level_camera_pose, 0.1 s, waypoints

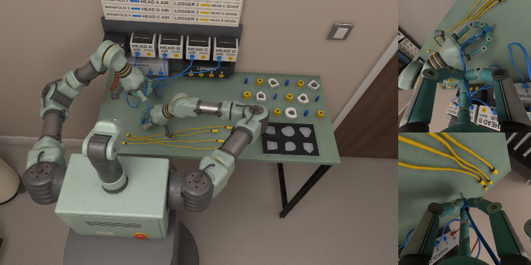R -183 1122 752, -70 71 13, -72 -69 -11, 8, tips 0 -10 146, 12 6 146, -11 6 146. L -158 966 768, 43 90 -1, -90 42 14, 0, tips 0 8 132, 7 -4 133, -3 -3 132. Base. Camera 2035, 4 85 53, 100 -5 0
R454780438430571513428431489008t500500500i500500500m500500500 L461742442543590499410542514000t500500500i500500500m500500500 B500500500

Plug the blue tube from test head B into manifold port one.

R461774440438576522421443476000t500513493i482490489m518490489 L458741443543590499413542524010t500485488i479512480m518511481 B501501500
